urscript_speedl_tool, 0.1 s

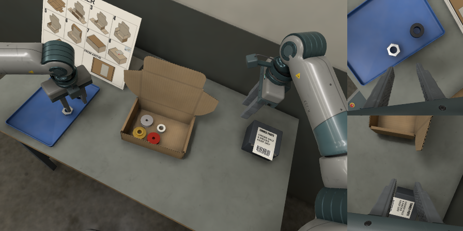R 313 570 370, -5 100 1, 27 0 96, 39. L -246 706 423, -9 99 11, 76 0 64, 48. Camera 806, 12 86 49, 99 -14 0

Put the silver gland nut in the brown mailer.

speedl(in_tool([0.000, 0.000, 0.000, 0.00, 0.00, 0.00]), a=5) # right
rq_move(177) # right
speedl(in_tool([0.088, -0.048, 0.095, 0.01, -0.03, -0.28]), a=5) # left
rq_move(159) # left
